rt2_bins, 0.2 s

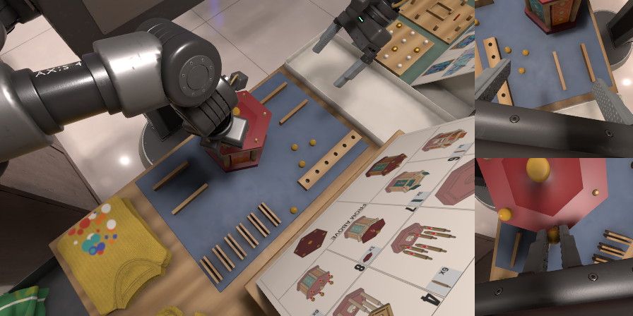R 463 -53 198, -10 17 -98, 87 50 0, 16. L 493 251 230, -15 -54 -83, -89 45 -13, 110. Base. Camera 666 -186 703, -28 23 -93, 67 74 -1

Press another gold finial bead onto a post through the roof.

0 128 128 121 128 128 128 255 128 128 128 128 128 128 0 128 128 128
